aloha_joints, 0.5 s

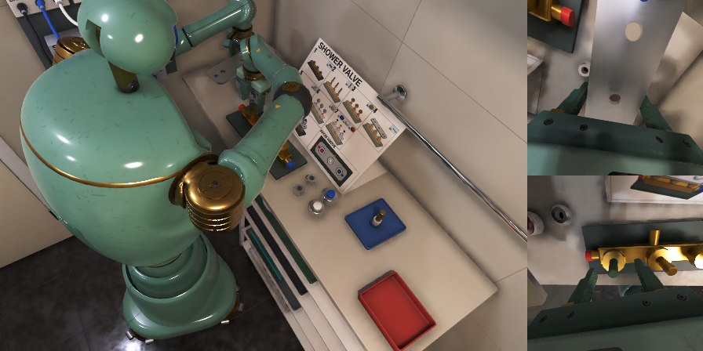R joints 95 -11 -105 59 -111 91 -138, 494 94 907, -1 0 -100, 0 -100 0, 66. L joints 64 22 -35 65 93 -136 -110, 601 264 910, 0 1 -100, 1 100 1, 84. Torso joints 321. Base. Camera -110 -510 1762, 42 36 -84, 71 -70 6
[1.112, 0.382, -0.607, 1.133, 1.622, -2.369, -1.918, 0.76, 1.666, -0.188, -1.835, 1.036, -1.938, 1.589, -2.400, 0.60, 0.321, 0.000, 0.000, 0.000]

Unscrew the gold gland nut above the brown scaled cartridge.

[1.107, 0.393, -0.602, 1.138, 1.627, -2.370, -1.920, 0.67, 1.667, -0.212, -1.837, 1.010, -1.936, 1.596, -2.404, 0.60, 0.321, 0.000, 0.000, 0.000]
